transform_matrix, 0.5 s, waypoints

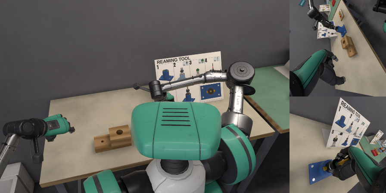R 451 -198 152, -1 0 -100, 59 -81 -1, 34, tips 15 22 124, 22 71 125, 4 71 125, -12 66 122, -28 69 109. L 425 272 229, 49 4 -87, -9 100 -1, 41, tips 16 -9 125, 15 -84 126, 7 -44 74, -9 -40 66, -21 -39 60. Base. Camera -217 224 879, 69 -34 -64, -45 -89 0
right matrix: 0.809 0.588 -0.007 0.451 0.588 -0.809 0.001 -0.198 -0.005 -0.005 -1.000 0.152; gripper: 0.034; thumb: 0.015 0.022 0.124; index: 0.022 0.071 0.125; middle: 0.004 0.071 0.125; ring: -0.012 0.066 0.122; little: -0.028 0.069 0.109
left matrix: -0.869 -0.093 0.486 0.425 -0.084 0.996 0.041 0.272 -0.488 -0.005 -0.873 0.229; gripper: 0.041; thumb: 0.016 -0.009 0.125; index: 0.015 -0.084 0.126; middle: 0.007 -0.044 0.074; ring: -0.009 -0.040 0.066; little: -0.021 -0.039 0.060
base: 0.000 0.000 0.000

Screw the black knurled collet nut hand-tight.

right matrix: 0.955 -0.297 -0.010 0.454 -0.297 -0.955 -0.012 -0.201 -0.006 0.014 -1.000 0.153; gripper: 0.020; thumb: 0.019 0.042 0.119; index: 0.020 0.060 0.122; middle: 0.004 0.065 0.123; ring: -0.012 0.067 0.122
left matrix: -0.869 -0.093 0.486 0.426 -0.084 0.996 0.041 0.271 -0.488 -0.006 -0.873 0.229; gripper: 0.040; thumb: 0.016 -0.008 0.125; index: 0.015 -0.085 0.126; middle: 0.007 -0.044 0.075
